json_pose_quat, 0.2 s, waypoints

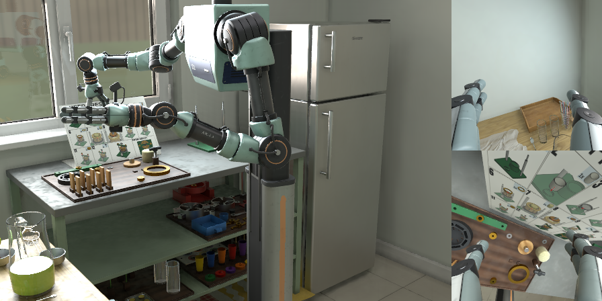R 373 -720 232, -14 -14 -98, -68 -71 20, 126, tips 0 -72 146, 12 71 146, -12 71 146. L 550 251 418, 100 -3 8, -1 -98 -18, 126, tips 0 75 145, 12 -74 147, -12 -74 147. Base. Camera 610 1530 650, -33 -91 -26, -94 35 -1
{"right": {"position": [0.373, -0.720, 0.232], "rotation": [0.092, 0.923, -0.371, -0.036], "gripper": 0.126, "thumb": [0.000, -0.072, 0.146], "index": [0.012, 0.071, 0.146], "middle": [-0.012, 0.071, 0.146]}, "left": {"position": [0.550, 0.251, 0.418], "rotation": [0.056, -0.674, 0.069, -0.734], "gripper": 0.126, "thumb": [0.000, 0.075, 0.145], "index": [0.012, -0.074, 0.147], "middle": [-0.012, -0.074, 0.147]}, "base": [0.000, 0.000, 0.000]}

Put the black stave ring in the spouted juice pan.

{"right": {"position": [0.371, -0.720, 0.232], "rotation": [0.091, 0.923, -0.371, -0.035], "index": [0.012, 0.071, 0.147], "middle": [-0.012, 0.071, 0.147]}, "left": {"position": [0.548, 0.251, 0.419], "rotation": [0.055, -0.673, 0.067, -0.735]}, "base": [0.025, 0.041, 0.127]}
